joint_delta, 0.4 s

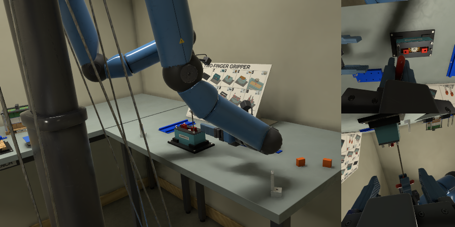R joints 31 0 53 79 -105 51, 355 -135 921, 22 98 0, -98 22 0, 80. L joints -40 5 104 0 -108 -166, 371 -28 993, 0 -1 -100, 43 90 -1, 16. Torso joints 843. Base. Camera -410 -699 1238, 68 68 -27, 68 -72 -10

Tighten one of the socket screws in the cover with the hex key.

L500502505500492536493 B500500500
